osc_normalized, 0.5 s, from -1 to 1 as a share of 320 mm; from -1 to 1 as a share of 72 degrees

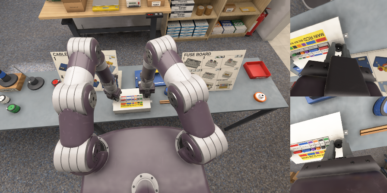R 429 -50 99, 0 0 -100, -3 -100 0, 25. L 427 159 92, 0 0 -100, 45 90 0, 23. Base. Camera 6 -5 906, 46 -4 -89, -8 -100 0

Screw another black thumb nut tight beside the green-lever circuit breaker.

[0.001, 0.000, 0.020, 0.000, 0.000, 0.000, 1.00, 0.001, 0.000, -0.001, 0.000, 0.000, 0.000, 0.98, 0.000, 0.000, 0.000]
